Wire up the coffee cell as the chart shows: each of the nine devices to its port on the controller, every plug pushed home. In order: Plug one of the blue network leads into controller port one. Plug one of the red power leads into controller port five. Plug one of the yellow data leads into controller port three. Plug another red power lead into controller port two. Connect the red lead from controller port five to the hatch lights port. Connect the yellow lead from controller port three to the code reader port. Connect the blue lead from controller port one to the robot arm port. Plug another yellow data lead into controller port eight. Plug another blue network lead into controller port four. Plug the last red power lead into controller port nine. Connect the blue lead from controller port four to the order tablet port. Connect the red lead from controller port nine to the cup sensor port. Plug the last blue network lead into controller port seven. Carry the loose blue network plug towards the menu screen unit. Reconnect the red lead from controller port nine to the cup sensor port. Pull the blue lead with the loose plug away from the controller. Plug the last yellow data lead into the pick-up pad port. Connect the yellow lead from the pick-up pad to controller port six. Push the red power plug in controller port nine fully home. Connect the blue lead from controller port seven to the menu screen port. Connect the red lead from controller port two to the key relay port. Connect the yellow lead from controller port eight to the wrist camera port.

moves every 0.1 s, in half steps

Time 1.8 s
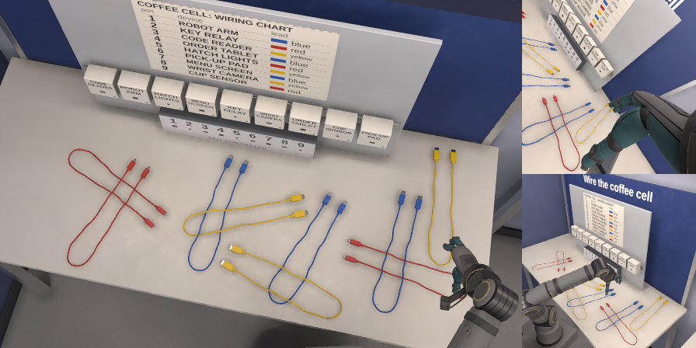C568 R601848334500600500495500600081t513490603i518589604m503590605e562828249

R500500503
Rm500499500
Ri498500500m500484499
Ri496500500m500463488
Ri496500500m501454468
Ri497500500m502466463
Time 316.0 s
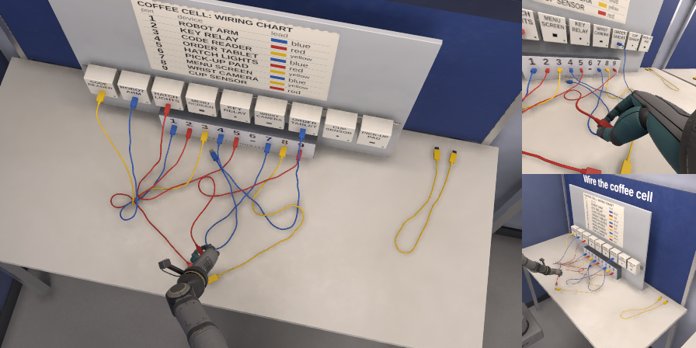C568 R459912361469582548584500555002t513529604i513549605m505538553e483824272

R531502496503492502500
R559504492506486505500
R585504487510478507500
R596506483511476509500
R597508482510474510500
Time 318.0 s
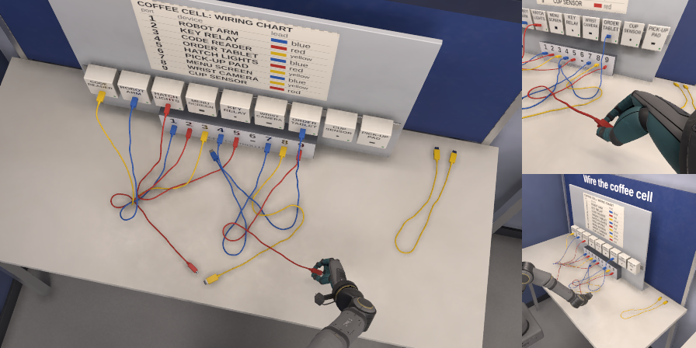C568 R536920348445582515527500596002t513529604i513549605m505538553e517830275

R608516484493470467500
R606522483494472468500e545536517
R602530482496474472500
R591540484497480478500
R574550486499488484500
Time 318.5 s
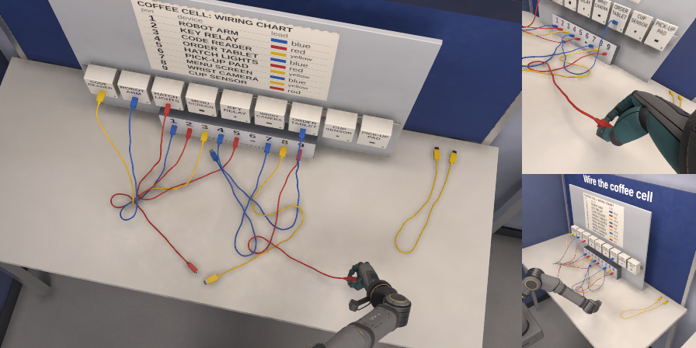C568 R559926344462593502507500600002t513529604i513549605m505538553e526838280

R553548490500494490500
R533540493
R518526496
R510514497
hold
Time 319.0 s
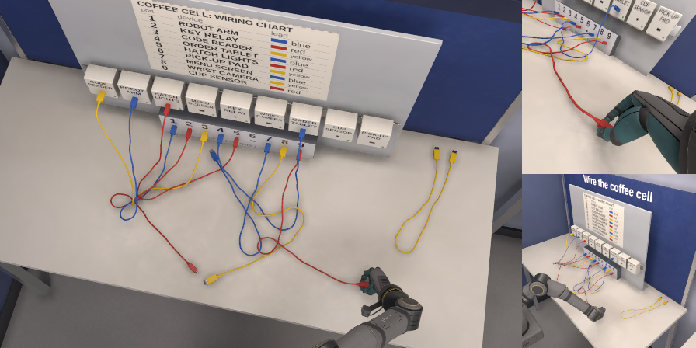C568 R567933343466594501504500600002t513529604i513549605m505538553e531844282

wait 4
R499498502
hold
hold
R499500502
hold
hold
Rt500507498i501492497
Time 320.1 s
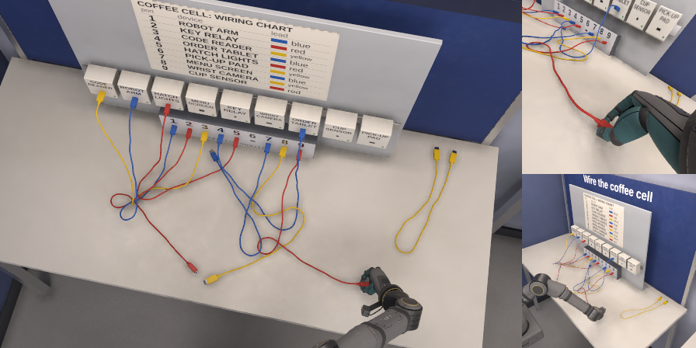C568 R567934343466594502504500600002t513529604i513549605m505538553e531844282

Rt500502500i500498500
Rt500499500i500501500
Rt500499500i500501500
Rt500498500i500502500
Rt500498500i500502500
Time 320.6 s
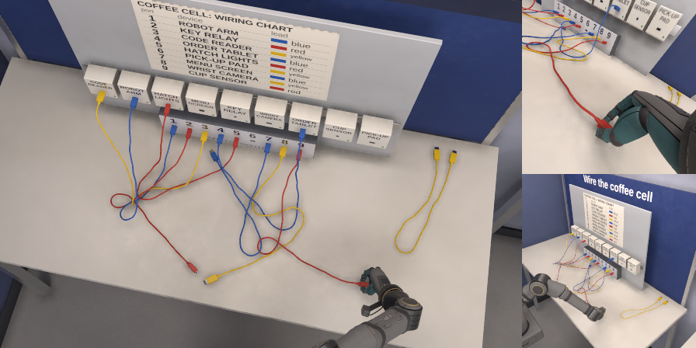C568 R567934343466594502504500600005t513527604i513551606m505538553e531844282

Rt500493500i500507500m500500502
Rt500494500m500499505
Rm500499504
Rt500498500m500499505
Ri500501500m500500504
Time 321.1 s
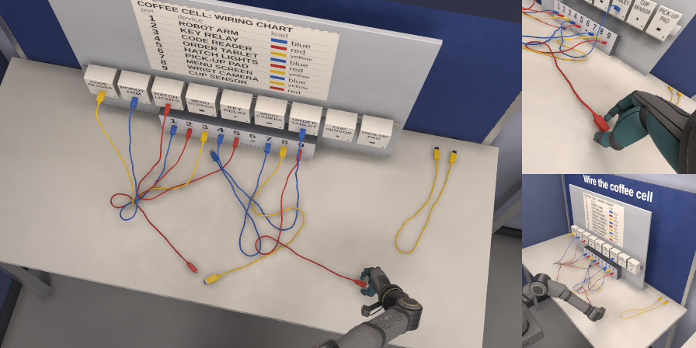C568 R567934343466594502504500600014t513521604i513558606m505537558e531844282

Rm500500504
R500492500m500500502
R498472499m500500502
R498452499499498502500
R498446499
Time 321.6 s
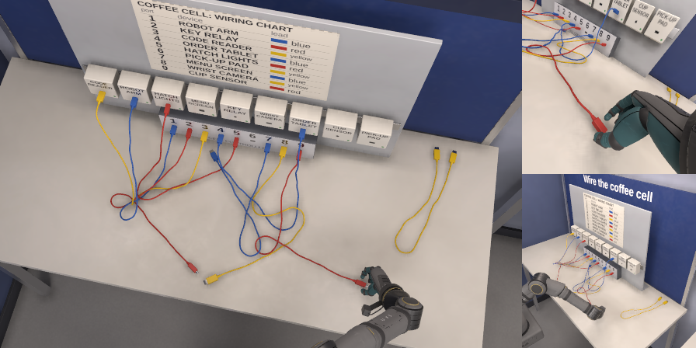C568 R566930343466594501504500600015t513520604i513559606m505537562e530842281

R500456500
R500472500
hold
hold
hold
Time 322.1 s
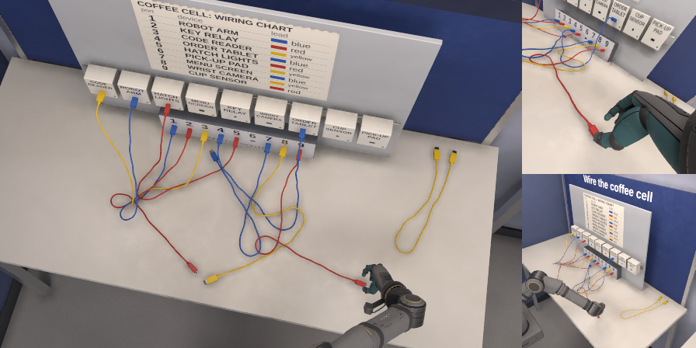C568 R566924343465594501503500600015t513520604i513559606m505537562e528840280

R508478499
R513456493
R514442468
R507444442
R500460434
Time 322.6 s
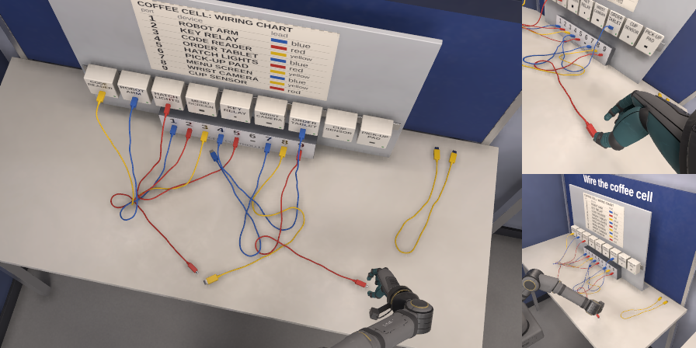C568 R568915337466594501503500600015t513520604i513559606m505537562e526836277

R495480444
R494494468
R497498485
hold
hold
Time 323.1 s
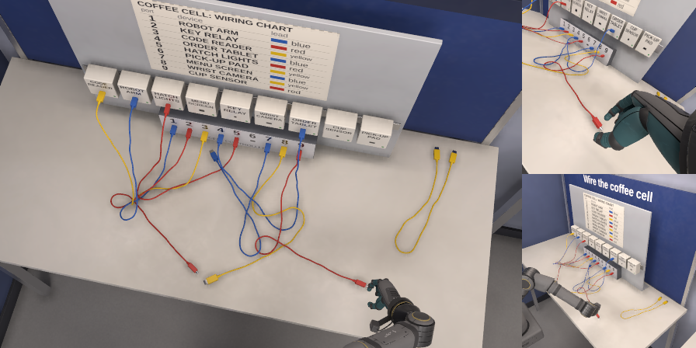C568 R567914331465594501503500600015t513520604i513559606m505537562e524833274

hold
hold
B504501500
B515505500
B530511500
B543515501
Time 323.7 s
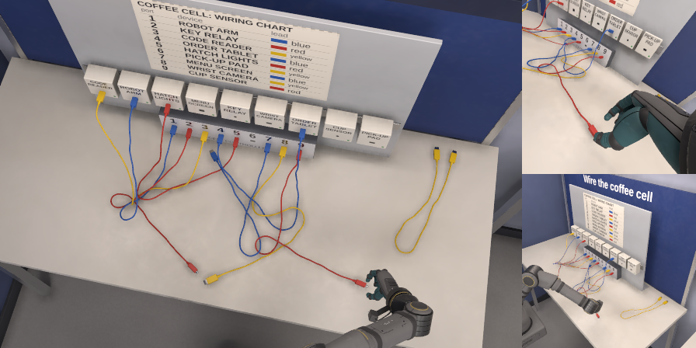C568 R566913339465594501503500600015t513520604i513559606m505537562e523833280

B549516501
B547515500
B538513500
B523508500
hold
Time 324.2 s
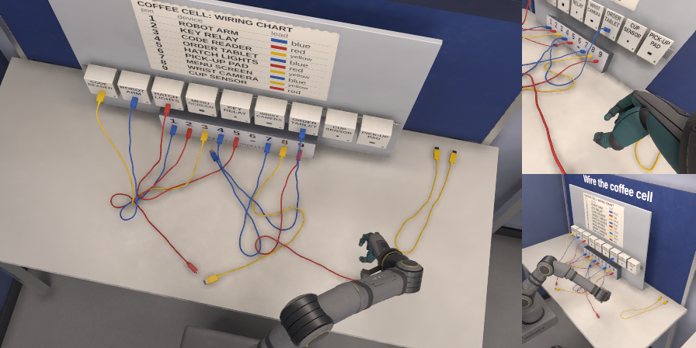C568 R564914361466594500503501600015t513520604i513559606m505537562e521833302

hold
hold
hold
hold
hold
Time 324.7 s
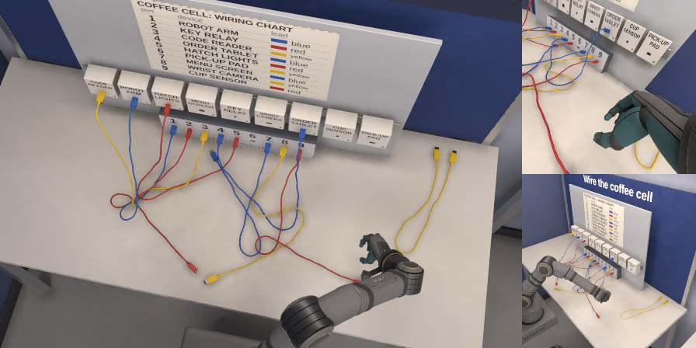C568 R564914360465594501503500600015t513520604i513559606m505537562e521833303

R498500499500516503500
R495502496501532506500
R492502494502550507500
R489502491501560508500
R489502491503566510500
